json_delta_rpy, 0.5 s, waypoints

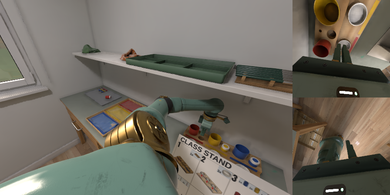R 361 -271 142, 5 0 -100, 0 -100 0, 30. L 444 557 124, -4 2 -100, -62 -79 0, 6. Base. Head 86 29. Camera 58 91 645, 6 88 -48, 100 -7 0

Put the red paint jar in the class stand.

{"left": {"position": {"x": -32.8, "y": -18.7, "z": -10.1}, "rotation": {"roll": 6.7, "pitch": 12.8, "yaw": 13.1}, "grip": 0.27}, "base": {"forward": 0.1, "left": -0.1, "turn_left": 0.0}, "head": {"pan": -0.1, "tilt": 0.0}}
